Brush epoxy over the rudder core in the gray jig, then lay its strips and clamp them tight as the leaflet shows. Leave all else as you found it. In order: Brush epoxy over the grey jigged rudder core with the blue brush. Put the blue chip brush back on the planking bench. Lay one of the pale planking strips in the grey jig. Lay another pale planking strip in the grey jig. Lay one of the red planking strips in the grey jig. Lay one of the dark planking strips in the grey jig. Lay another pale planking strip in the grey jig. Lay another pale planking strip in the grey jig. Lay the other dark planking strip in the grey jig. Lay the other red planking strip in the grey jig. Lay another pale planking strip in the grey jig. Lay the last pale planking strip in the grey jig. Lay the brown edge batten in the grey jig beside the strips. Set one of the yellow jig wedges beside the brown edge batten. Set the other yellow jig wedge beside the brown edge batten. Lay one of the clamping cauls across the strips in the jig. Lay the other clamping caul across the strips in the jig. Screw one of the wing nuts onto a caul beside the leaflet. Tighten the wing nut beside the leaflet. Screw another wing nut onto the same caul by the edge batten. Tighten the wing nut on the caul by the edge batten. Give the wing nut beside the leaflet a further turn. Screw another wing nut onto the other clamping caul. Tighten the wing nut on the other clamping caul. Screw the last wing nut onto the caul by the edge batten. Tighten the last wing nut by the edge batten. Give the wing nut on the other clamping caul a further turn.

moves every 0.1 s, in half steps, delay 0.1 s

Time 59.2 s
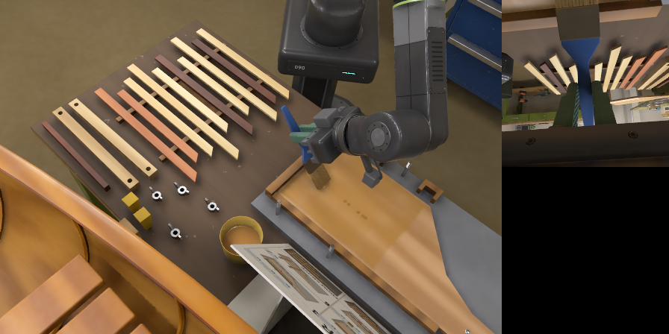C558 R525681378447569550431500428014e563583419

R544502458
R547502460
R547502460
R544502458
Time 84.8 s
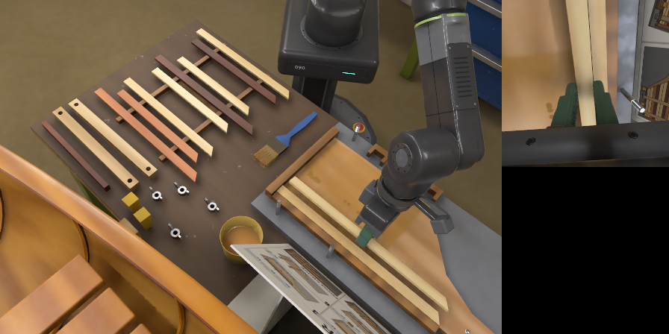C558 R554699334485598484433478429017e567586417

R499498502
R497498503
hold
R499498502
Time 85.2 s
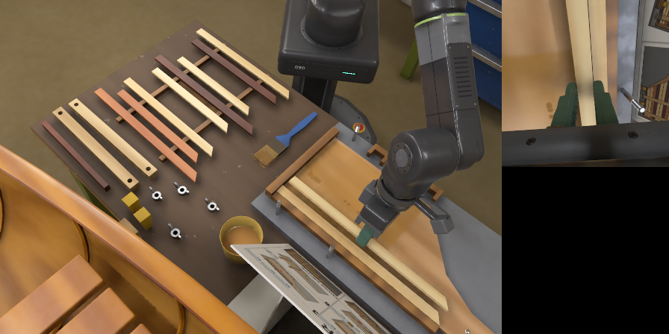C558 R554699334485598484433478429017e567586417

hold
hold
R497510505
R493522506
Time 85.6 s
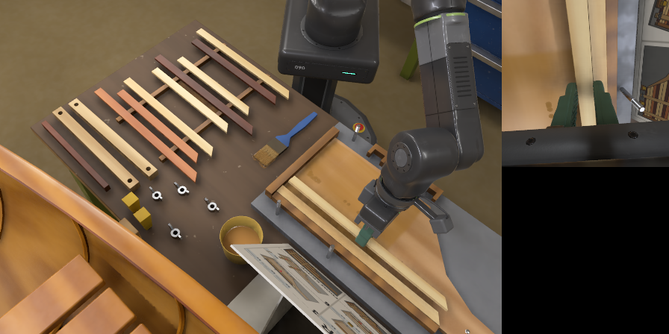C558 R554699334485598484433478429017e567586416

R491518507498500501500
R491508507498500499514
R495500505499500498506
R497498503500500500500
